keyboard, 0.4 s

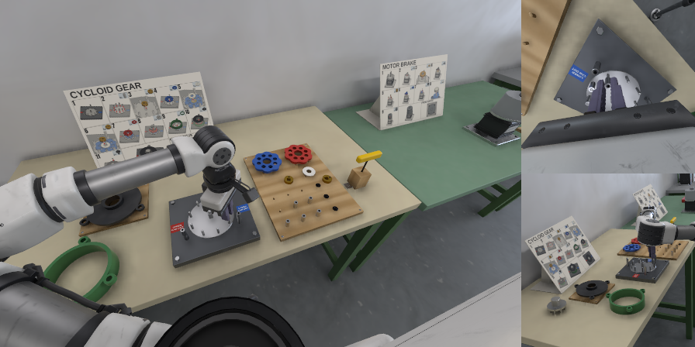R -90 475 315, 0 100 -1, -34 -1 -94, 11. Base. Camera 535, 0 72 70, 100 0 0

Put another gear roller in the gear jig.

> f15 x11
